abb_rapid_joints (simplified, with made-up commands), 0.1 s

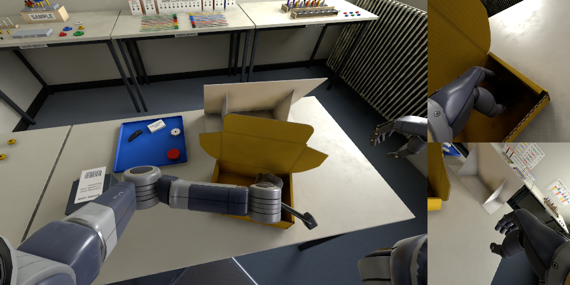R joints 102 88 -83 89 115 -64 -42, 410 -477 1051, 8 4 -100, 90 42 9, 32, tips 15 23 124, 21 70 125, 4 70 125, -12 71 122, -27 73 109. L joints -12 49 -82 94 15 -85 68, 335 -178 878, 0 0 -100, -86 50 0, 40, tips 15 -17 124, 24 -72 125, 6 -72 125, -10 -43 56, -22 -42 51. Torso joints 605. Base. Head 0 52. Camera 108 -2 1460, 62 0 -79, 0 -100 0
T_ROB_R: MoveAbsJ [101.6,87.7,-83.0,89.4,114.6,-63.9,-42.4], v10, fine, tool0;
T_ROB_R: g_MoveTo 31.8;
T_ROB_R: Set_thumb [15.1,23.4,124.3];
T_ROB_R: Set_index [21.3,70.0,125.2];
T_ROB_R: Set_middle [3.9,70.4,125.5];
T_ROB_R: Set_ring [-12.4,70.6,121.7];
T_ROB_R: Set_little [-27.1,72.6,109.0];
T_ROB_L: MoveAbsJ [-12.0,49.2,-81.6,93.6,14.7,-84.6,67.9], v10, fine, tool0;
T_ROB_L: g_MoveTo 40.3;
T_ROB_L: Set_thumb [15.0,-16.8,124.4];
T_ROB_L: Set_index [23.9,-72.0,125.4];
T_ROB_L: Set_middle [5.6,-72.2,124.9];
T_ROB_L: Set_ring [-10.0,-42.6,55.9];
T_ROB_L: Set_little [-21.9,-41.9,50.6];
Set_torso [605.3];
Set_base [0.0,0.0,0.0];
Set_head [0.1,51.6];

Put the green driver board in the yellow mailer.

T_ROB_R: g_MoveTo 31.3;
T_ROB_R: Set_thumb [15.0,23.5,124.3];
T_ROB_R: Set_middle [3.9,70.1,125.5];
T_ROB_R: Set_ring [-12.4,69.8,121.7];
T_ROB_R: Set_little [-27.1,71.9,109.0];
T_ROB_L: MoveAbsJ [-11.7,48.3,-82.3,92.8,13.8,-83.3,68.0], v100, fine, tool0;
T_ROB_L: g_MoveTo 25.5;
T_ROB_L: Set_thumb [17.0,-40.2,119.0];
T_ROB_L: Set_index [22.8,-58.5,122.5];
T_ROB_L: Set_middle [5.9,-61.2,121.3];
T_ROB_L: Set_ring [-10.2,-42.8,55.8];
T_ROB_L: Set_little [-21.3,-41.5,50.9];
Set_base [0.0,-0.1,0.0];
Set_head [0.2,51.5];
